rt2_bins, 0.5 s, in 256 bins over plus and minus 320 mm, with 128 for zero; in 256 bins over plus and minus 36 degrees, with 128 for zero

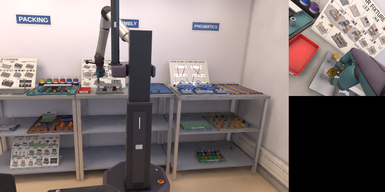R 426 289 111, 0 0 -100, 100 0 0, 13, tips 17 23 125, 17 57 127, 6 45 63, -10 43 56, -22 41 51. Base. Camera -1489 186 472, 96 -15 -25, -15 -99 3

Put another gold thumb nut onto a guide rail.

0 128 128 127 128 128 128 255 128 128 128 128 129 128 128 128 128 128 128 128 128 128 128 128 128 128
